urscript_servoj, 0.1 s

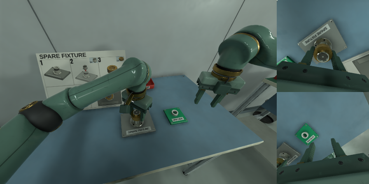R joints 138 75 -107 125 -116 122 -143, 402 -340 132, 0 0 -100, -50 -87 0, 50. L joints 92 -1 -71 91 132 -139 -87, 451 -67 62, 0 0 -100, 75 66 0, 49. Torso joints 218. Base. Camera 204 -19 402, 75 -17 -64, -22 -98 0
servoj([2.4158, 1.3175, -1.8699, 2.1809, -2.0216, 2.1379, -2.4980]) # right
rq_move(139) # right
servoj([1.6127, -0.0212, -1.2443, 1.5842, 2.2968, -2.4340, -1.5172]) # left
rq_move(140) # left
set_torso([0.218])
set_base([0.000, 0.000, 0.0000])

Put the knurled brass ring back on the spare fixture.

servoj([2.4179, 1.3171, -1.8688, 2.1820, -2.0214, 2.1404, -2.4978]) # right
servoj([1.6078, -0.0253, -1.2349, 1.5795, 2.3152, -2.4559, -1.9911]) # left
rq_move(164) # left
set_base([0.000, 0.000, 0.0002])
